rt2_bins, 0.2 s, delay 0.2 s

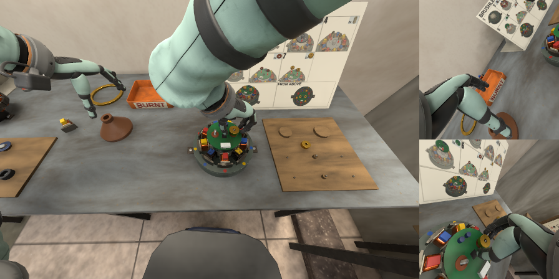R 428 -37 948, 1 1 -100, 32 -95 -1, 30, tips 13 18 105, 20 61 106, 5 60 105. L 462 269 1003, 0 0 -100, -97 26 0, 81, tips 13 10 103, 18 -89 104, 3 -90 105. Base. Head 3 41. Camera 214 8 1231, 54 4 -84, 6 -100 -1

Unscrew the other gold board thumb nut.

0 128 128 128 128 128 128 160 128 128 128 128 128 128 128 128 128 128 128 128 128 128 128 0 128 128 128 128 128 128 128 128 128 128 128 128 128 128
